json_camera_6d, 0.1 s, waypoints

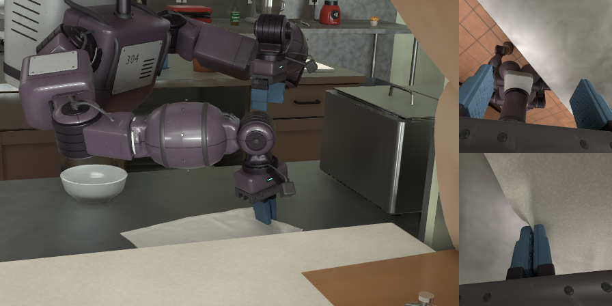R 71 122 1387, 11 92 38, -80 31 -52, 2. L 93 -125 1707, -4 96 27, -43 23 -87, 94. Camera 521, 4 -96 -28
{"right": {"position": [0.071, 0.122, 1.387], "rotation": [0.594, 0.246, -0.766, -0.797, 0.314, -0.516], "gripper": 0.002}, "left": {"position": [0.093, -0.125, 1.707], "rotation": [0.904, 0.153, -0.400, -0.426, 0.232, -0.874], "gripper": 0.094}}

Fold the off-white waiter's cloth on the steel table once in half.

{"right": {"position": [0.034, 0.118, 1.358], "rotation": [0.589, 0.251, -0.768, -0.735, 0.561, -0.380], "gripper": 0.003}, "left": {"position": [0.093, -0.124, 1.707], "rotation": [0.903, 0.154, -0.400, -0.427, 0.233, -0.874], "gripper": 0.094}}
